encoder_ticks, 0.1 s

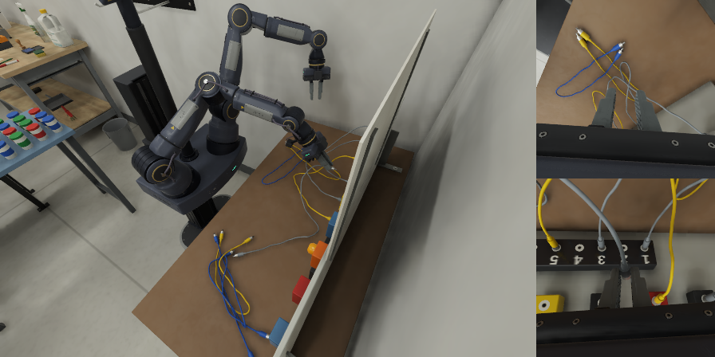R joints -77 81 -73 76 55 38 1, 578 160 989, 64 9 -76, -15 99 -1, 12. L joints 80 12 49 87 -9 74 -88, 379 465 1057, 17 -25 -95, 83 55 0, 25. Torso joints 513. Base. Camera 753 -469 1652, -39 53 -76, 85 53 -6
1167,2974,1217,2908,2679,2483,2064,12,2954,2183,2608,3040,1946,2889,1042,25,513,0,0,2048

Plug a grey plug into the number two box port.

1186,3042,1173,2831,2657,2533,2206,0,2954,2183,2608,3040,1946,2890,1042,25,513,0,0,2048
